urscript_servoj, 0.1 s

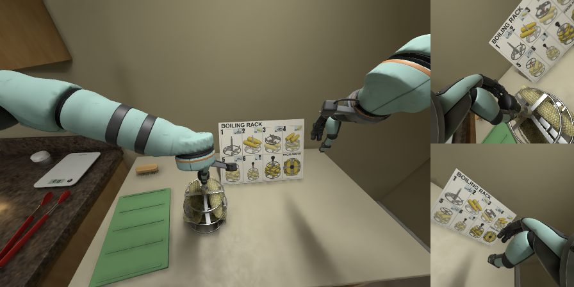R joints 141 99 -110 131 -123 98 -134, 394 -304 1228, 0 0 -100, 94 -34 0, 36, tips 13 15 105, 20 63 105, 5 64 105. L joints 120 40 -99 116 -132 83 -97, 432 -1 1092, 0 1 -100, -100 1 0, 31, tips 14 -16 104, 20 -59 105, 4 -60 105. Torso joints 300. Base. Camera 119 -10 1444, 80 -7 -60, -8 -100 0
servoj([2.4635, 1.7272, -1.9251, 2.2820, -2.1397, 1.7078, -2.3426]) # right
rq_move(140) # right
set_thumb([0.013, 0.015, 0.105]) # right
set_index([0.020, 0.063, 0.105]) # right
set_middle([0.005, 0.064, 0.105]) # right
servoj([2.0888, 0.6915, -1.7274, 2.0310, -2.3020, 1.4530, -1.6928]) # left
rq_move(157) # left
set_thumb([0.014, -0.016, 0.104]) # left
set_index([0.020, -0.059, 0.105]) # left
set_middle([0.004, -0.060, 0.105]) # left
set_torso([0.300])
set_base([0.000, 0.000, 0.0000])

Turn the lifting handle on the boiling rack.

servoj([2.4646, 1.7264, -1.9251, 2.2806, -2.1398, 1.7095, -2.3445]) # right
set_middle([0.005, 0.063, 0.105]) # right
servoj([1.9975, 0.8469, -1.6927, 2.0833, -2.2380, 1.0921, -2.0713]) # left
rq_move(204) # left
set_thumb([0.013, -0.037, 0.099]) # left
set_index([0.019, -0.049, 0.103]) # left
set_middle([0.005, -0.050, 0.102]) # left
set_base([0.000, 0.000, 0.0001])
